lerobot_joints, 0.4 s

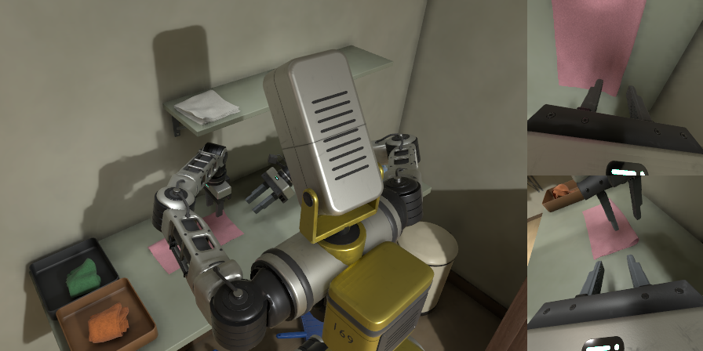R joints 71 60 -93 94 -36 38 -83, 482 -156 51, 21 84 -50, 97 -24 0, 42. L joints 91 -6 -104 51 95 -75 -36, 546 -54 53, 12 -1 -99, 99 -5 12, 43. Torso joints 323. Base. Camera -303 468 917, 61 -52 -60, -65 -76 0
{"right_j1.pos": 71.2, "right_j2.pos": 60.5, "right_j3.pos": -93.3, "right_j4.pos": 93.7, "right_j5.pos": -35.7, "right_j6.pos": 38.3, "right_j7.pos": -82.7, "right_grip.pos": 38, "left_j1.pos": 91.4, "left_j2.pos": -6.2, "left_j3.pos": -104.5, "left_j4.pos": 50.7, "left_j5.pos": 94.6, "left_j6.pos": -75.4, "left_j7.pos": -35.8, "left_grip.pos": 39, "t1.pos": 322.9, "forward.pos": 0.0, "left.pos": 0.0, "turn_left.pos": 0.0}

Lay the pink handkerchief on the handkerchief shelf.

{"right_j1.pos": 68.9, "right_j2.pos": 57.6, "right_j3.pos": -90.7, "right_j4.pos": 88.5, "right_j5.pos": -32.5, "right_j6.pos": 43.0, "right_j7.pos": -88.0, "right_grip.pos": 38, "left_j1.pos": 89.1, "left_j2.pos": -10.1, "left_j3.pos": -103.7, "left_j4.pos": 41.9, "left_j5.pos": 95.9, "left_j6.pos": -77.0, "left_j7.pos": -41.0, "left_grip.pos": 39, "t1.pos": 322.9, "forward.pos": 0.0, "left.pos": 0.0, "turn_left.pos": 0.0}
